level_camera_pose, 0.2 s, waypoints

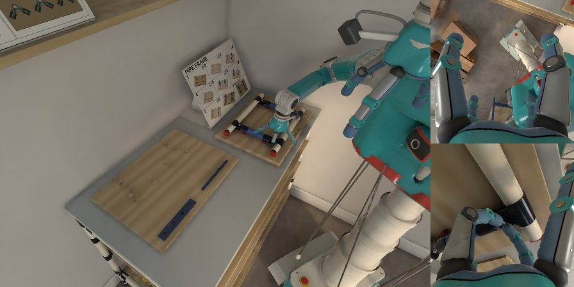R 260 768 816, -6 100 4, -34 2 -94, 5, tips 0 -9 112, 95 0 110, 0 10 112, -92 0 112. L 248 225 291, 0 100 0, -45 0 89, 126, tips 0 73 123, 73 0 123, 0 -73 123, -73 0 123. Base. Camera 1616, 0 70 72, 100 0 0
R565692454494600504466502406005t500500500i500500500m500500500r500500500 L562556323500600500455500589126t500500500i500500500m500500500r500500500 B500500500

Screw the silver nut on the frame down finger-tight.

R565692454494600504422498438000t500506495i496500503m500491493
